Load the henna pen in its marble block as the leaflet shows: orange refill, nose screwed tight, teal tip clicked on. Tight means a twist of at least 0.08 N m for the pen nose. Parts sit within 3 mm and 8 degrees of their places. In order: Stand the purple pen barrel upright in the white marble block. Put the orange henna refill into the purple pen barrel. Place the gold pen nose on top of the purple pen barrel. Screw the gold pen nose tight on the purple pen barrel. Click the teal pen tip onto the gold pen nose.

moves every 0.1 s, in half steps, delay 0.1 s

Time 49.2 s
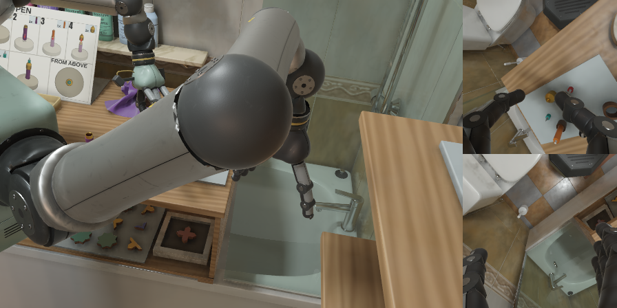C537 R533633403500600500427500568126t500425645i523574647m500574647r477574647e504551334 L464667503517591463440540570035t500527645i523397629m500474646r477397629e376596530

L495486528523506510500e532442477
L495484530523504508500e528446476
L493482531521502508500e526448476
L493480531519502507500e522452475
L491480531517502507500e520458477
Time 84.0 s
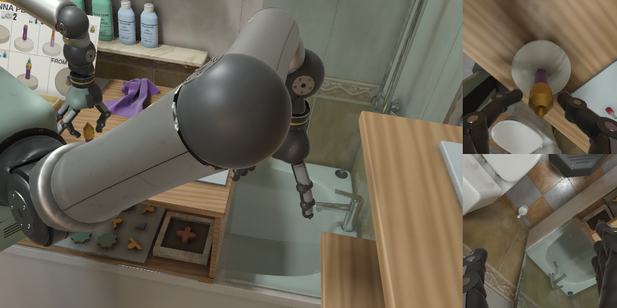C537 R533633403500600500427500568126t500425645i523574647m500574647r477574647e504551334 L419683508499600499578501562041t500530645i523397629m500471647r477398630e354583528

L500500498500394500500
L498500500500394500500e502502500
L498498500500392500500
L500496498500392500500
L498498498500390500500
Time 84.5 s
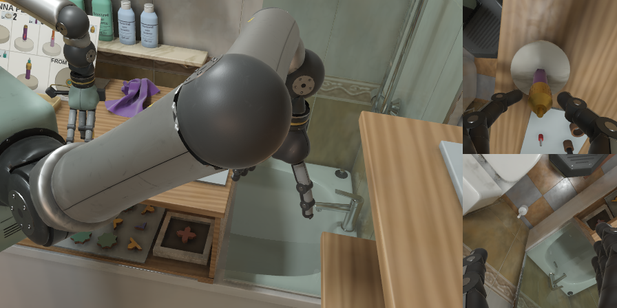C537 R533633403500600500427500568126t500425645i523574647m500574647r477574647e504551334 L419683508500600499489500599041t500530645i523397629m500471647r477397629e354585528

L498500500500394500500e502504500
L498500500500392500500
L500498500500392500500
L498498498500394502500
L498498498502394502500e506502503
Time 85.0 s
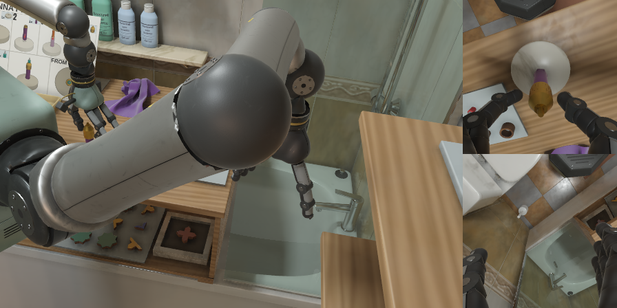C537 R533633403500600500427500568126t500425645i523574647m500574647r477574647e504551334 L420683508500600499410500543041t500530645i523397629m500471647r477397629e354587529

L498498500502398500500
L498498500502414500500
L498498500500440500500e500492498
L498498500500466498500
hold
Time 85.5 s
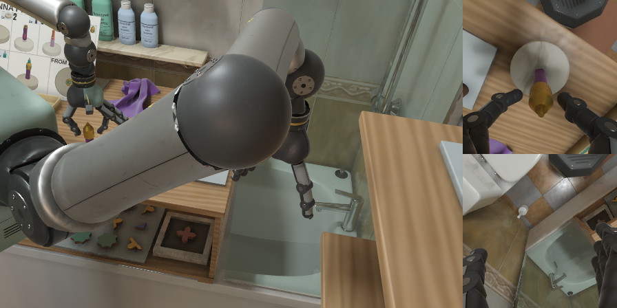C537 R533633403500600500427500568126t500425645i523574647m500574647r477574647e504551334 L420683508500600500405499469041t500530645i523397629m500471647r477397629e354587529

hold
hold
L500502500t500497500m500504500
Lt500495500m500505500
Lt500495500m500505500
L498500498t500495500m500505500
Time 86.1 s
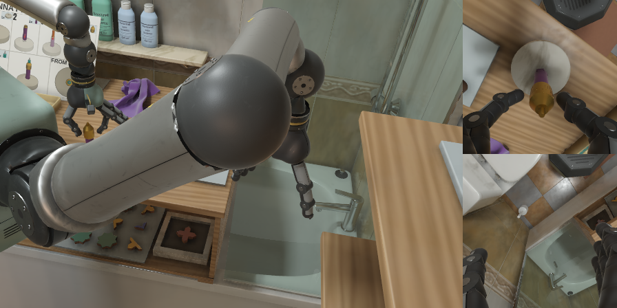C537 R533633403500600500427500568126t500425645i523574647m500574647r477574647e504551334 L420683508500600500406500467037t500529645i523397629m500474647r477397629e354587529

Lt500495500m500505500
Lt500495500m500505500
Lt500495500m500505500
Lt500498500m500505500
Lt500495498i500502501m500509497r500501501
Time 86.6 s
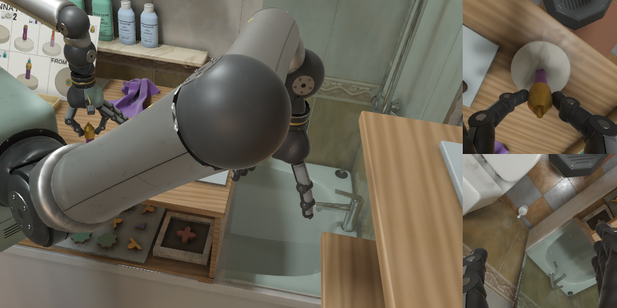C537 R533633403500600500427500568126t500425645i523574647m500574647r477574647e504551334 L420684508500600500405500467024t500522645i523397629m500480647r477397629e354587529

L498500498500504500500t500489496i500505504m500517493r500506505
L498500498500522500500t500484494i500506505m500524489
L498500498500546500500i500506505m500523490r500506505e506492499
L498500498500574500500t500484494i500506505m500523490r500506505
L498500498500596500500i500507505r500506505
L498498498500606500500i500507504r500507505e507494497
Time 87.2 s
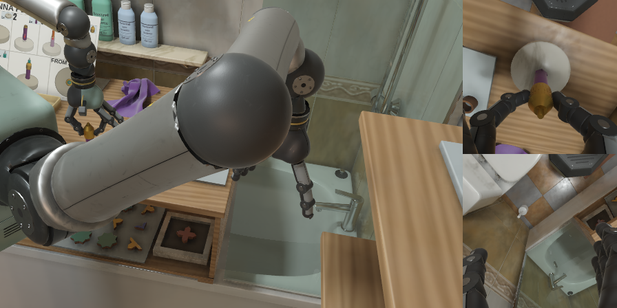C537 R533633403500600500427500568126t500425645i523574647m500574647r477574647e504551334 L420684508500600500400500500021t500521645i523405635m500482646r477404635e355586529

L498498498500608500500i500507504
L498498498500608500500i500507504
L496498497500606500500i500507504r500503502e502492498
L496498497500608500500i500507504r500504502
L499498496500608500500i500507503e507490497
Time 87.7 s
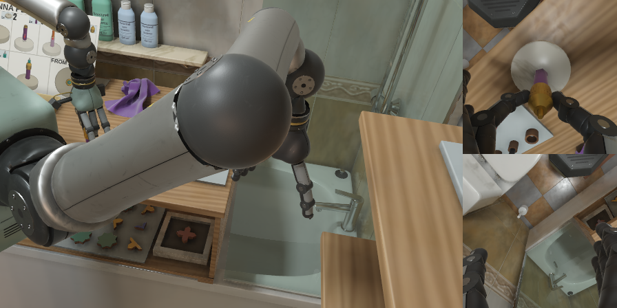C537 R533633403500600500427500568126t500425645i523574647m500574647r477574647e504551334 L420684508500600500446500584021t500521644i523415642m500482646r477411640e355585528

L496500497500608500500
L496498499500606498500r500503502
L496498499500606498500r500504502e501494496
L498500500500608500500
L498500500500608500500e507490497
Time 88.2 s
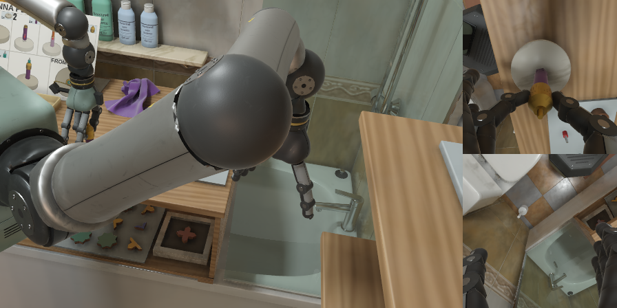C537 R533633403500600500427500568126t500425645i523574647m500574647r477574647e504551334 L419684508500600500543500590021t500521644i523422645m500482646r477417643e355583528

L498498500500608500500
L498498500500608500500r500502501
L498500500500606500500e502494498
L498500500500606498500
L498498500500608498500
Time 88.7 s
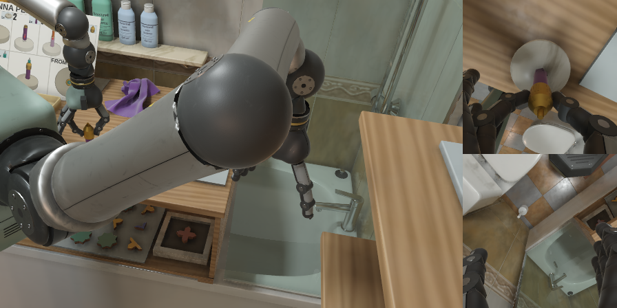C537 R533633403500600500427500568126t500425645i523574647m500574647r477574647e504551334 L419684508500600500599500512021t500521644i523422645m500482646r477420645e355581527

L498498500500608500500e499510504
L498498500500606500500
L500498500500608500500
L500498498500606498500
L500498498500584498500e505492497
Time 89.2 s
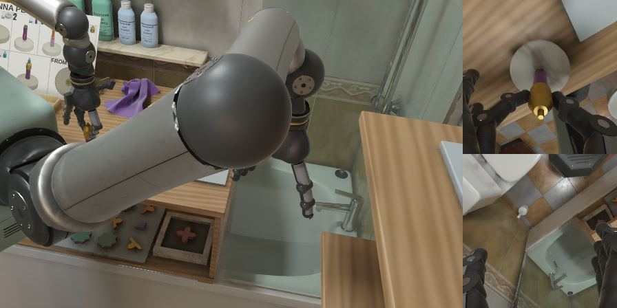C537 R533633403500600500427500568126t500425645i523574647m500574647r477574647e504551334 L419684508500600500563500422021t500521644i523422645m500482646r477421645e355582527

L498498498500560500500
L498498498500532500500
hold
hold
Lt500488496m500518493
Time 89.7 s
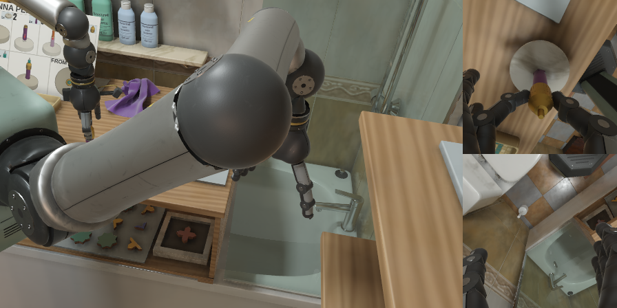C537 R533633403500600500427500568126t500425645i523574647m500574647r477574647e504551334 L420684508500600500519500402021t500521644i523422645m500482646r477421645e355581527

Lt500496499m500506498
Lt500501500m500499500
L498498498500498500500
L498498498500480500500t500501500
L498500500500456500500t500501500m500500499
L496500499500430500500t500503500i500498499m500497500r500498499
L496500499500410500500t500508500i500491496m500492500r500491495e500506502
